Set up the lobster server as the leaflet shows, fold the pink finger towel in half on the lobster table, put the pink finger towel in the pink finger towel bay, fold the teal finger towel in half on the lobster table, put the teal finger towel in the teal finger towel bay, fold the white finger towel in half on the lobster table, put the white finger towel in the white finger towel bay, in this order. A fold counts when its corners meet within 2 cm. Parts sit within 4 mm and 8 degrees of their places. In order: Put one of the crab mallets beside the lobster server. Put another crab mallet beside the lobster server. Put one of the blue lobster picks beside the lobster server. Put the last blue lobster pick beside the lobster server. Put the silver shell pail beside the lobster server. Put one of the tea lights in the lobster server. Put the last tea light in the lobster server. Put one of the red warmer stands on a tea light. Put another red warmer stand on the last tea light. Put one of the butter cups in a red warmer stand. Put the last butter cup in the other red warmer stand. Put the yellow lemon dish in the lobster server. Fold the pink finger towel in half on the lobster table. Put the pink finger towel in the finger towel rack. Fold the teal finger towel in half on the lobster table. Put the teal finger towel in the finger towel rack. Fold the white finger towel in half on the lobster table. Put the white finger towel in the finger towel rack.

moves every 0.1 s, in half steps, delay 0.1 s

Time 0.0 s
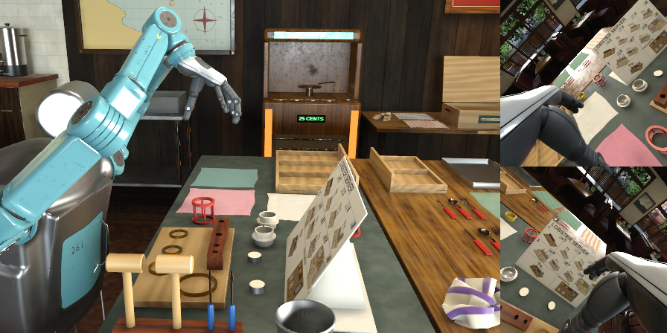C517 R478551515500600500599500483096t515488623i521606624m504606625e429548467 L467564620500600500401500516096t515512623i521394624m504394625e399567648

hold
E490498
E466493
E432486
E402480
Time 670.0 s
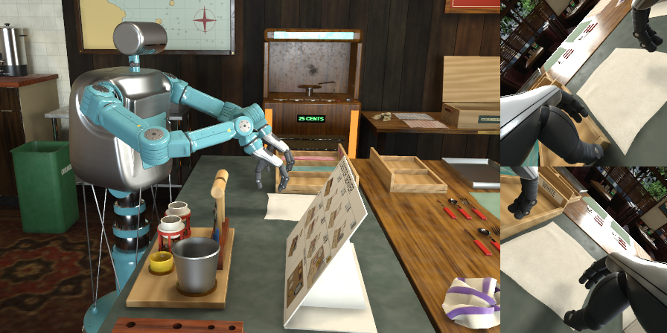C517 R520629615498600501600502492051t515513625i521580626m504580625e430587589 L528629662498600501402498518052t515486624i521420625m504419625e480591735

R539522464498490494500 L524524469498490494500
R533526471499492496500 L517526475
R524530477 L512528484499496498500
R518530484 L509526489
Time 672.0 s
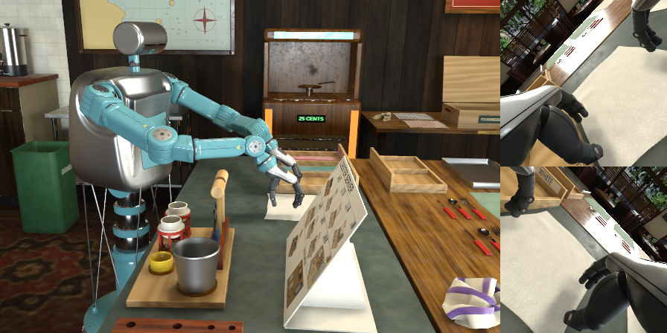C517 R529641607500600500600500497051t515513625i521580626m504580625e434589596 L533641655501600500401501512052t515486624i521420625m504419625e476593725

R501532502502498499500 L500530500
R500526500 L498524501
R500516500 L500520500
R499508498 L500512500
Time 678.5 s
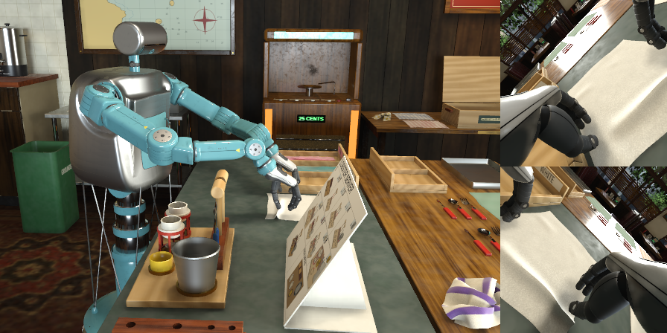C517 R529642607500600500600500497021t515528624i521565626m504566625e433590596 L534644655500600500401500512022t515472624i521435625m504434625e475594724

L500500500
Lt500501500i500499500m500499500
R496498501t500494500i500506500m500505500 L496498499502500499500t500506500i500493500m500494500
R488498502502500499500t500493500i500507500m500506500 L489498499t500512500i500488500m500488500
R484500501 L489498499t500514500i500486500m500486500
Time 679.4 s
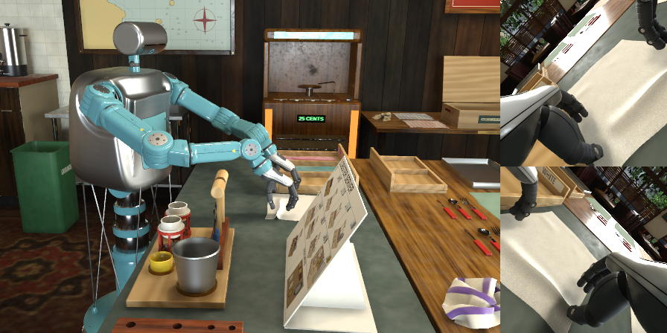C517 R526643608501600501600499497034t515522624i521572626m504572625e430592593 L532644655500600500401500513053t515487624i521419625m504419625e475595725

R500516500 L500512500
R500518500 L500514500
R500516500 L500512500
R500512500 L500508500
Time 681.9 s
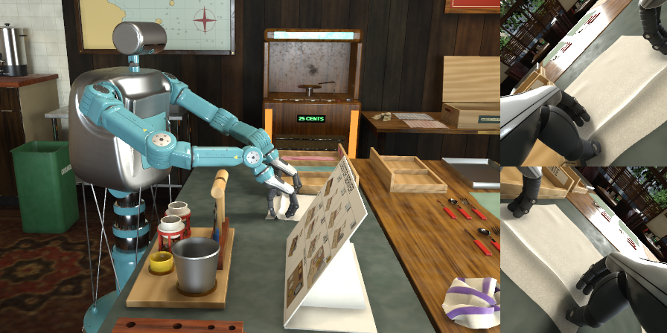C517 R527648608499600500600501497032t515518625i521565625m504566625e433593597 L535648655501600500401501513033t514479625i521433625m504431626e474595721

R504506499500500500500t501517497i500495498m500499499 Lt501491498i500504499m500502499
Rt502520496i500493497m500497499 L503506501t502484497i500507498m500503499
Rt502517496i499493498m500496500 Lt502481496i500509497m500504498
L503506501t501486497i500508498m500504499
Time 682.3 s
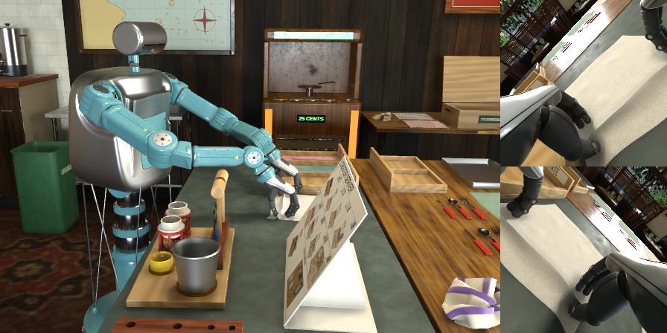C517 R528649608499600500600501497013t516533622i521559623m504564624e433593598 L536649655501600500401501513021t516472623i521438624m504435624e474595721

Rt500506499i500497500m500497500 Li500506499m500504500
Ri500497500m500496500 Lt500496500
Rt500505499 Lt500496500i500503500m500505500
Rt500506499i500496499m500495499 Lt500499500i500501500
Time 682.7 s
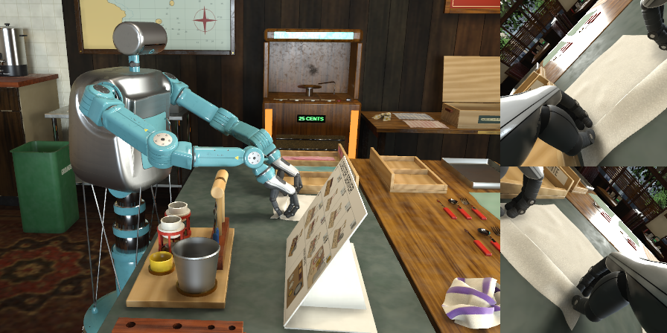C517 R528649608499600500600501498006t516538621i521556623m504562624e433593598 L536649655501600500401501513006t516461621i521445623m504437624e474595721

Rt500504499i500497499 Lt500503501i500500501
Rt499499500i500499500m500498500 Lt499505502i500498501m500502500
R499504498t499497501i500500501m500500501 Lt499506502i500497501
Rt499496502i500501501m500501501 Lt499505502i500498501
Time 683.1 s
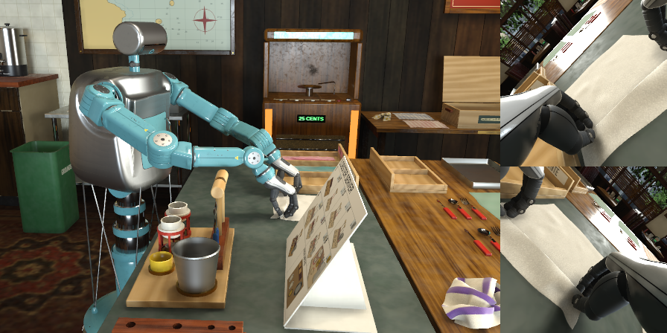C517 R528649608499600500600501498003t516538622i521555624m504558624e433593597 L536649655501600500401501513006t516463622i521444624m504439624e474595721

Rt499496502m500502501 L498506501t499505502
Rm500501501 Lt499505502i500499501
Rt499496501 Lm500501500
Rt499500500i500499500m500499500 L498504501t500506501i500498500
Rt500506499i500495499m500498500 L498500501501500504500t499508502i500494501m500496501
R499504498t500510497i500493498m500497499 L498494501t500510502i500490501m500493501
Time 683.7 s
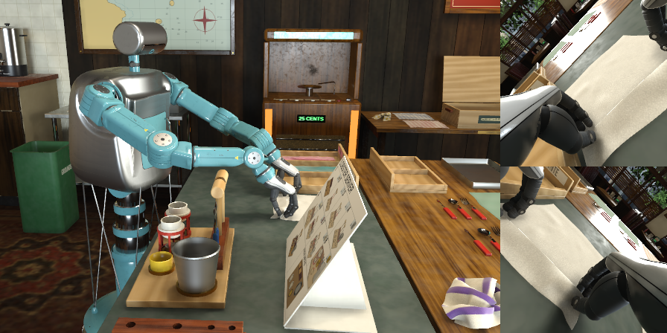C517 R528649608499600500600501497004t516537623i521555624m504557624e433593598 L536649655500600500401500513012t515467623i521442625m504439625e474594721

R501504497i500493498m500496499 L496490501499500504500t500508501i500490501m500493501
Rt500510496i500493497m500496499 L494490502499500504500m500495500
L494492502
Rt500510497 L494494500500500500500
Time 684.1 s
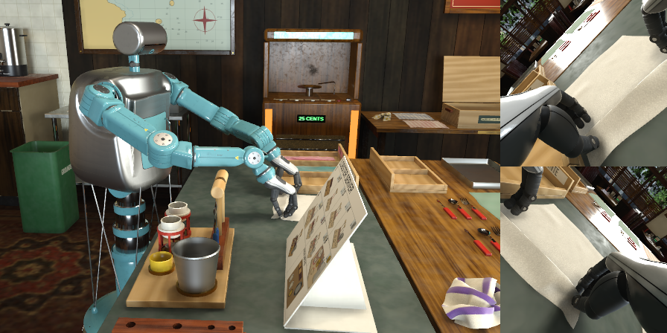C517 R528649608499600500600501497000t516538622i521553624m504555624e433592598 L535646655498600500401498513028t515474624i521432626m504432625e474594722

Ri499494498 L494498500499500498500
L496500499501500496500
Rt500511497i499493498 L499502498501500496500
Rm500497499 L499500498499500496500
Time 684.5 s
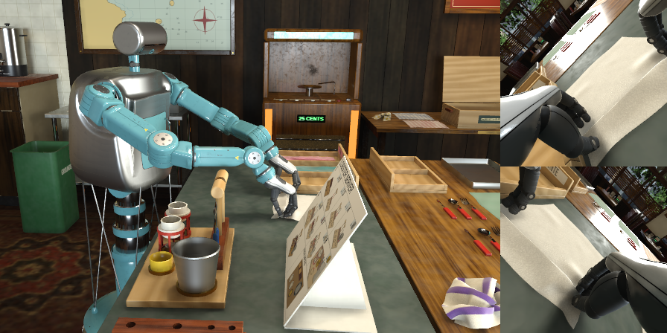C517 R528649608499600500600501497000t516539623i521553624m504554624e433592598 L534646655500600500401500513028t515474624i521432626m504431625e474595723

Rt501511496 L499500498499500498500
Rt501512496i499492497
Rm500497499 L502502499
hold
hold
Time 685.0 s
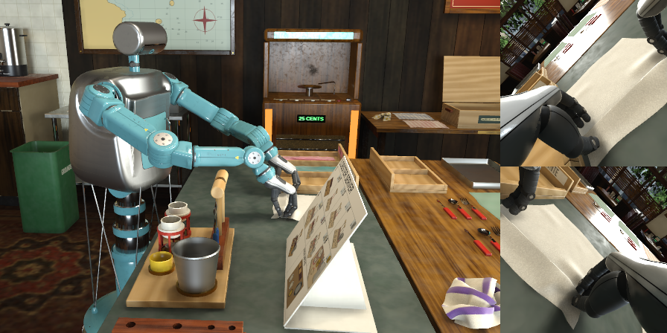C517 R528649608499600501600501497000t516538623i520553625m504554624e433592598 L534646655501600500401501513028t515474624i521432626m504431625e474595724

Rm501497499
Ri500491497
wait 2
Rt501513496m500496499 L502502499
Rt501514495
hold
Ri499491496
hold
L500502500
L499508498501500502500
L497514499
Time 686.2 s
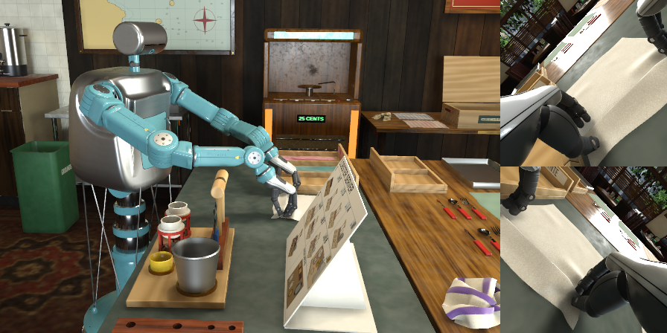C517 R528649608499600500600501498000t516538624i521552625m505553625e433592598 L534647655501600500401501512028t515474624i521432626m504431625e474595723

L496514499
L494512500
L492510501
L492512501
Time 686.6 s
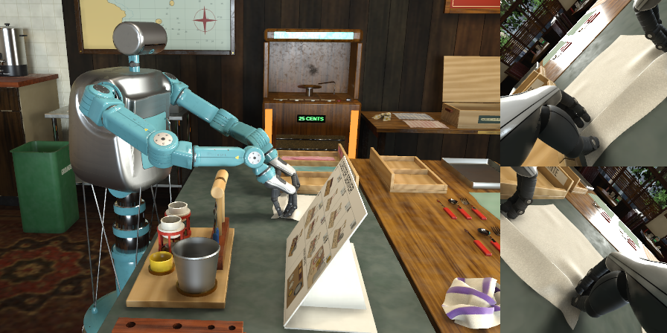C517 R528649608499600500600501497000t516538624i521552625m505553625e433592598 L533648655501600500401501512028t515474624i521431626m504431625e474596724

L494512500i500502499
Lt500502500
L496510499t500503500i501503499m501501500
Li501503500
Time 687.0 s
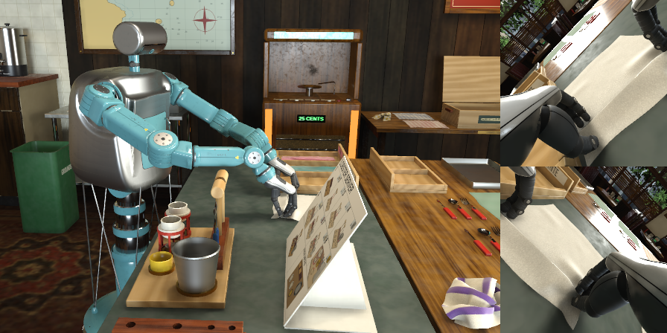C517 R528649608499600500600501497000t516538624i521552625m505553625e433592598 L533648655501600500401501512027t515473624i521431625m504430625e474597724

L496508499t500504501i500501500
L496508499t500502501m500501500
Lt500496499i499502499m500502499
Lt500491498i500505499m500504499
Lt501493498i500504499
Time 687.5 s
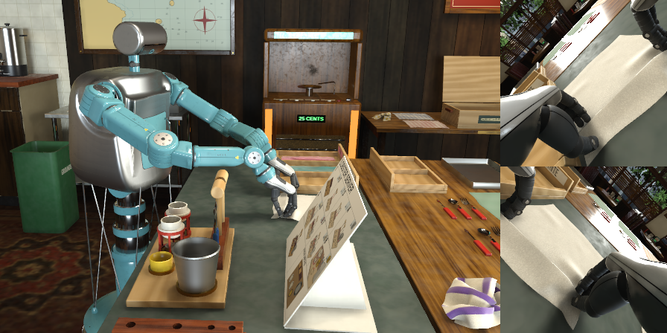C517 R528649608499600500600501498000t516538624i521552625m505553625e433592598 L532649655501600500401501513024t515472624i521435624m504431625e474597724

Lt501495499
Lt500500501i500499500m500502500
Lt500503501i500498501m500501500
Lt500501500i500499500m500502500
L503508501500500500500t500495499i500504500m500504500
L508508499499500498500t501490497i500507498m500506499
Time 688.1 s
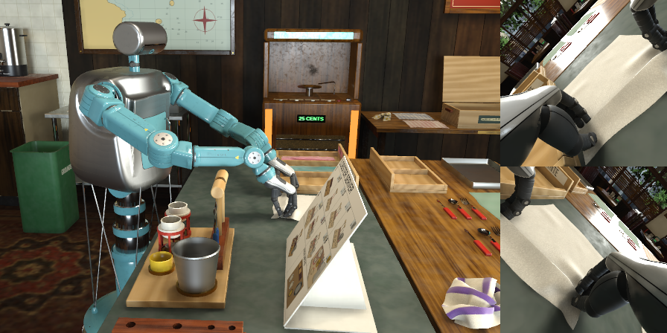C517 R528649608499600500600501498000t516538624i521552625m505553625e433592598 L532649655501600500401501513018t516467623i521436624m504432625e474597724

L508506499i500507498
L506506500499500498500t501492498i500505499m500504500
Lm500503500
Lt500496499i500503500
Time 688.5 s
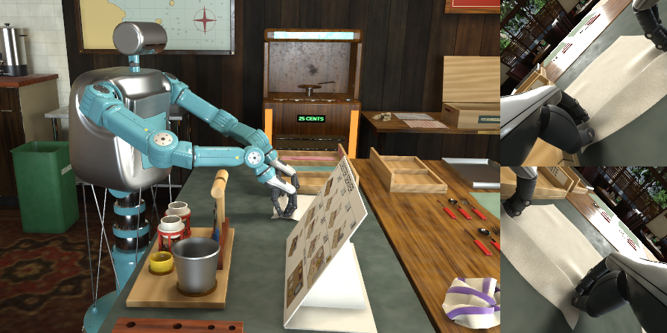C517 R528649608499600500600501498000t516538624i521552625m505553625e433592598 L534649655503600500401503513004t517459621i521442623m504438624e474597723

L501508502t500495499i499504499m500503499
Lt500494499
Li500504499m500503500
Lt500494498i500505499m500502500
Lt500493498i500506499m500502500
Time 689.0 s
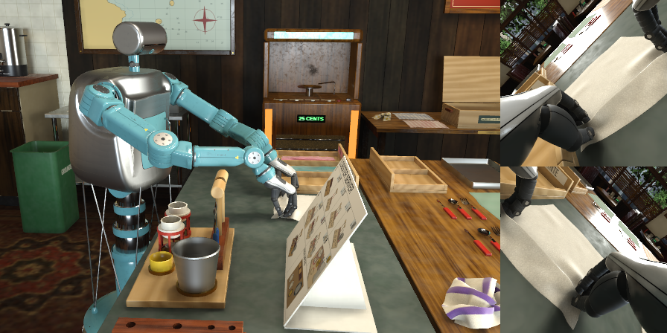C517 R528649608500600500600500498000t516538624i521552625m505553625e433592598 L534649655503600499401503513002t516459622i521443624m504442624e474597724

Li500506498m500503499
L501508502i500507498
Lt500492497
hold
L501508502m500503500
hold
R499504498 L501506502t500491497m500503499
R499500498 L501502502i499507498
R499496498 L501498502
R499490498 L501492502m500503499
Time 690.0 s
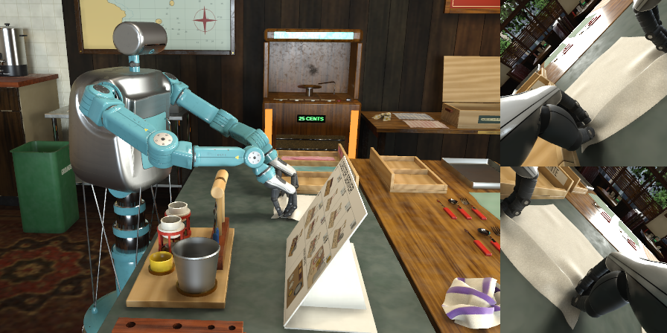C517 R528648608499600500600501497000t516538624i521552625m505553625e433592597 L534648655503600499401503513000t516459622i521444625m504443624e474597724

R499482498 L501486502i500508497
R500476500 L500480500t500490496m500503499
R498474501 L497474499
R496472499 L496470499501498502500
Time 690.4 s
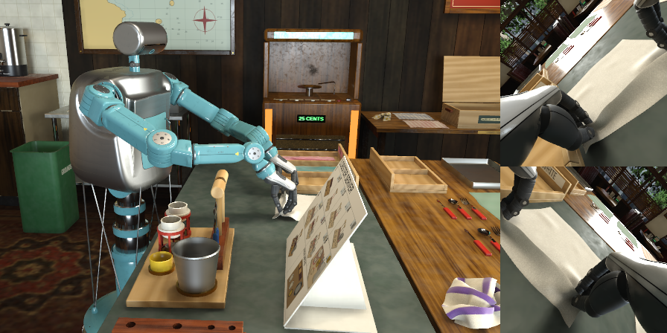C517 R528644608499600500600501497000t516538624i521552625m505553624e433591596 L534644655503600500401503513000t516459622i521444625m504444624e475595724

R496470499 L496470499
R497470499 L496470499501500502500
R497470499 L496470501
R496470499 L496468499501500502500
